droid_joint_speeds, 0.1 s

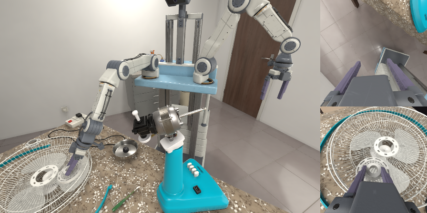R joints 4 80 59 -64 28 100, 923 -328 101, 40 -45 -80, -76 -65 -1, 43. L joints 73 16 118 0 46 -51, 384 530 354, 0 0 -100, 39 -92 0, 80. Torso joints 830. Camera 1220 239 666, -83 -31 -46, -34 94 -2

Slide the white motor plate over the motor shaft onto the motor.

[-0.06, -0.53, 0.44, -0.05, 0.11, -0.08, 0.58, 0.00, 0.00, 0.00, 0.00, 0.00, 0.00, 0.00, 0.000]
